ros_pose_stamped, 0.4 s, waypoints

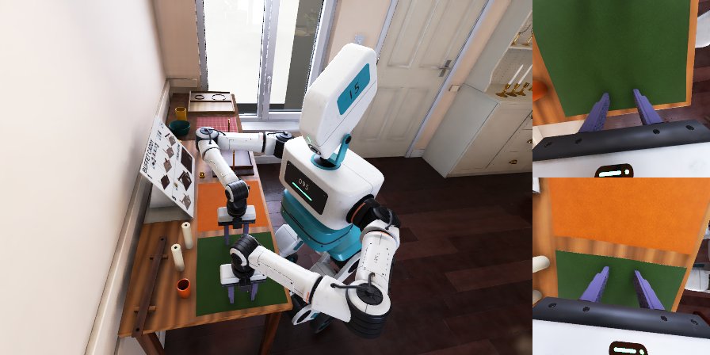R 351 -90 13, 0 -1 -100, -91 41 0, 55. L 440 112 13, 0 0 -100, -92 40 0, 55. Base. Camera 650 433 837, -48 -60 -64, -83 56 9
right_pose: {position: {x: 0.3513, y: -0.0902, z: 0.0132}, orientation: {x: 0.544, y: -0.839, z: 0.002, w: 0.002}}
right_gripper: {position: 0.0553}
left_pose: {position: {x: 0.4401, y: 0.1118, z: 0.0132}, orientation: {x: 0.549, y: -0.836, z: 0.002, w: 0.001}}
left_gripper: {position: 0.0546}
base: {forward: 0.0000, left: 0.0000, turn_left: 0.000}

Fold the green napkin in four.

right_pose: {position: {x: 0.3512, y: -0.0902, z: 0.0112}, orientation: {x: 0.544, y: -0.839, z: 0.002, w: 0.002}}
right_gripper: {position: 0.0452}
left_pose: {position: {x: 0.4401, y: 0.1118, z: 0.0112}, orientation: {x: 0.549, y: -0.836, z: 0.001, w: 0.001}}
left_gripper: {position: 0.0446}
